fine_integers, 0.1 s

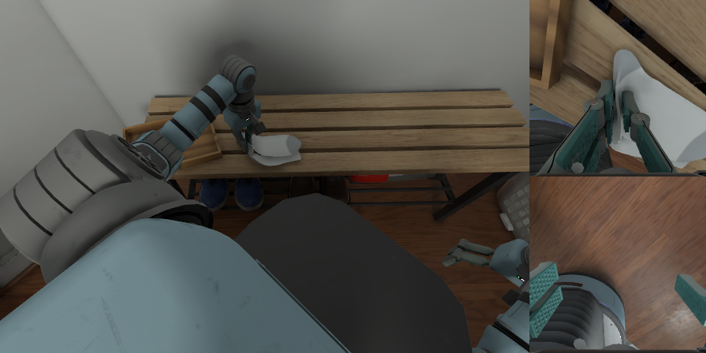R 454 -212 490, 0 0 -100, 0 -100 0, 120. L 372 408 482, 0 0 -100, 99 -15 0, 8. Camera 81 47 1079, 36 35 -86, 69 -72 -1
45436,-21174,48977,31400,-1,-37,11996,37186,40812,48161,-23846,-20418,24,830

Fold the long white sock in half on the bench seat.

45437,-21177,48978,31407,-1,-19,11999,37194,40816,48176,-23890,-20438,-36,485
